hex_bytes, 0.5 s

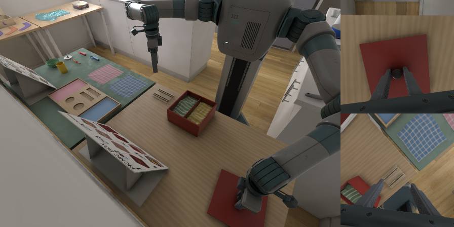R -96 506 814, 0 100 0, -3 0 100, 81. L 251 697 167, 0 100 0, -47 0 -88, 36. Base. Camera 722, -2 75 67, 100 3 0

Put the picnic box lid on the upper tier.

8008008008008008005DC7F97FF7FF800800800CDA800800800
